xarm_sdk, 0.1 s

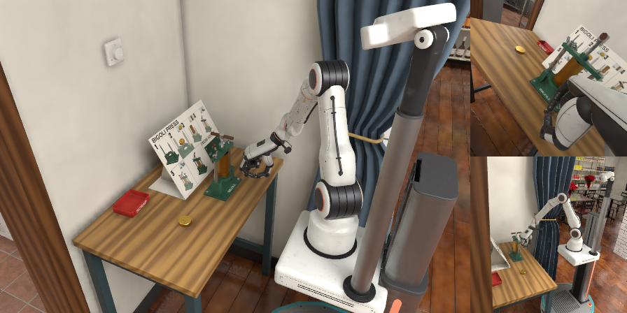R 448 -303 912, 1 3 -100, 94 35 2, 2, tips 24 50 154, 25 83 156, 9 64 89, -14 60 80, -31 60 72. Base. Camera -30 911 1889, 36 -75 -55, -90 -43 0
arm.set_servo_cartesian([448.2, -303.0, 911.6, 179.1, -1.4, 110.3])
arm.set_gripper_position(14)
arm.move_thumb(24.4, 50.0, 153.8)
arm.move_index(25.5, 83.1, 156.1)
arm.move_middle(9.2, 64.0, 88.6)
arm.move_ring(-14.1, 60.1, 79.8)
arm.move_little(-31.3, 59.6, 72.2)
base.move(0.0, 0.0, 0.0)

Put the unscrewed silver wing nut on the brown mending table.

arm.set_servo_cartesian([448.5, -302.8, 877.5, 178.8, -0.7, 110.2])
arm.set_gripper_position(0)
arm.move_thumb(25.2, 56.8, 151.4)
arm.move_index(26.4, 75.5, 152.5)
arm.move_middle(9.2, 64.0, 88.5)
arm.move_ring(-14.7, 59.7, 80.4)
arm.move_little(-30.8, 59.5, 72.1)
base.move(-0.1, 0.0, 0.0)
